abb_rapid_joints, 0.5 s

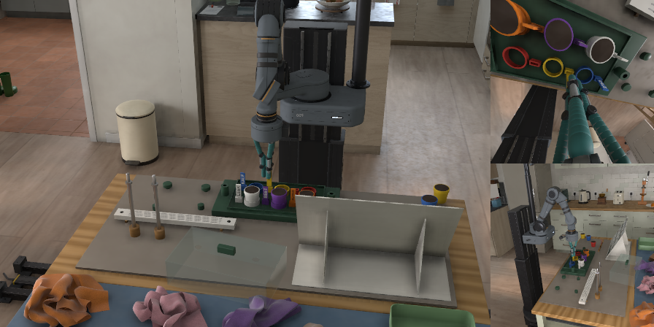R joints 50 -54 21 138 -6 24 -63, 412 -102 101, 0 0 -100, 87 -49 0, 6. Torso joints 830. Base. Camera 2207 186 1141, -86 -17 -48, -19 98 -2
MoveAbsJ [50.2,-54.3,21.3,137.8,-5.8,24.3,-62.8], vmax, fine, tool0;
g_MoveTo 5.5;
Set_torso [830.0];
Set_base [0.0,0.0,0.0];

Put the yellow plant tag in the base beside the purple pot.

MoveAbsJ [50.3,-54.4,22.3,138.0,-5.4,23.0,-62.5], vmax, fine, tool0;
g_MoveTo 6.0;
Set_base [0.0,-0.1,0.0];
